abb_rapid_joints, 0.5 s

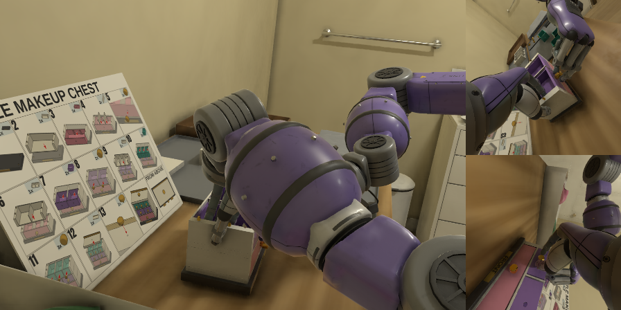R joints 114 31 -105 120 1 -41 12, 523 80 88, 88 15 -46, -17 99 -1, 7, tips 16 32 124, 16 63 125, 7 45 63, -10 43 56. L joints 93 38 -48 87 86 -78 -55, 587 124 95, 21 1 -98, -4 100 0, 19, tips 15 -29 124, 21 -63 125, 4 -63 125, -12 -64 122. Torso joints 332. Base. Camera 419 728 426, 24 -92 -32, -95 -28 9
T_ROB_R: MoveAbsJ [113.9,31.2,-105.2,120.3,1.3,-40.9,11.7], vmax, fine, tool0;
T_ROB_R: g_MoveTo 6.8;
T_ROB_R: Set_thumb [16.4,32.1,123.6];
T_ROB_R: Set_index [15.7,62.7,125.2];
T_ROB_R: Set_middle [6.6,45.2,62.7];
T_ROB_R: Set_ring [-9.9,42.9,55.9];
T_ROB_L: MoveAbsJ [93.0,37.6,-47.6,86.7,86.3,-78.0,-54.8], vmax, fine, tool0;
T_ROB_L: g_MoveTo 19.1;
T_ROB_L: Set_thumb [14.8,-29.3,124.4];
T_ROB_L: Set_index [20.9,-63.3,125.2];
T_ROB_L: Set_middle [4.3,-63.4,125.3];
T_ROB_L: Set_ring [-12.0,-63.9,121.5];
Set_torso [332.0];
Set_base [0.0,0.0,0.0];

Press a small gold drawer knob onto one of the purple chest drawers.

T_ROB_R: MoveAbsJ [113.9,31.2,-105.2,120.0,1.3,-40.6,11.7], vmax, fine, tool0;
T_ROB_R: g_MoveTo 22.5;
T_ROB_R: Set_thumb [13.6,17.8,123.9];
T_ROB_R: Set_index [14.9,69.0,125.8];
T_ROB_R: Set_middle [6.6,42.9,70.1];
T_ROB_R: Set_ring [-9.9,40.7,66.0];
T_ROB_L: MoveAbsJ [93.0,37.6,-47.6,86.5,86.2,-78.0,-54.9], vmax, fine, tool0;
T_ROB_L: g_MoveTo 36.6;
T_ROB_L: Set_thumb [14.8,-21.3,124.4];
T_ROB_L: Set_index [20.9,-72.5,125.2];
T_ROB_L: Set_middle [4.3,-72.5,125.3];
T_ROB_L: Set_ring [-12.0,-72.4,121.5];
Set_base [0.2,0.0,0.0];
